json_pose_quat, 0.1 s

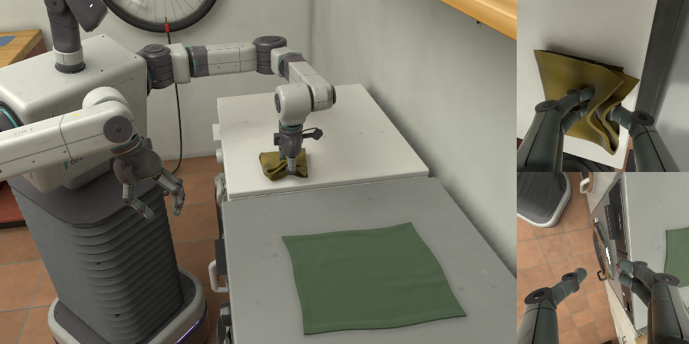R 498 -103 983, 18 16 -97, 77 59 24, 45, tips 0 -32 145, 12 31 147, -12 30 147. L 539 295 871, -16 16 -97, 69 -69 -23, 2, tips 0 0 143, 12 -19 145, -12 -19 145. Camera 1121 -531 1559, -53 63 -57, 79 61 -5
{"right": {"position": [0.498, -0.103, 0.983], "rotation": [0.048, 0.441, 0.889, 0.113], "gripper": 0.045, "thumb": [0.000, -0.032, 0.145], "index": [0.012, 0.031, 0.147], "middle": [-0.012, 0.030, 0.147]}, "left": {"position": [0.539, 0.295, 0.871], "rotation": [0.105, -0.918, -0.379, 0.046], "gripper": 0.002, "thumb": [0.000, 0.000, 0.143], "index": [0.012, -0.019, 0.145], "middle": [-0.012, -0.019, 0.145]}}

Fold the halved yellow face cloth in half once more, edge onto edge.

{"right": {"thumb": [0.000, -0.032, 0.146]}, "left": {"position": [0.540, 0.295, 0.882], "rotation": [0.102, -0.919, -0.379, 0.044], "gripper": 0.000, "thumb": [0.000, -0.025, 0.125], "index": [0.012, 0.005, 0.136], "middle": [-0.012, 0.005, 0.135]}}
